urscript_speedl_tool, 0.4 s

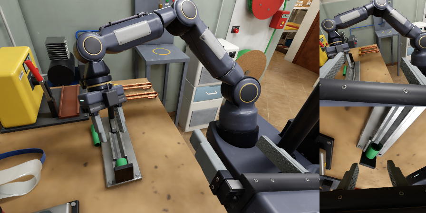R -102 363 362, 27 88 -39, 64 14 75, 55. L 121 191 182, -22 11 97, 95 23 19, 110. Camera 492, 4 59 81, 100 -7 0

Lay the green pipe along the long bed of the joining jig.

speedl(in_tool([0.070, 0.010, -0.055, -0.22, 0.23, -0.64]), a=5) # right
rq_move(0) # right
speedl(in_tool([0.000, 0.000, 0.000, 0.00, 0.00, 0.00]), a=5) # left
rq_move(0) # left
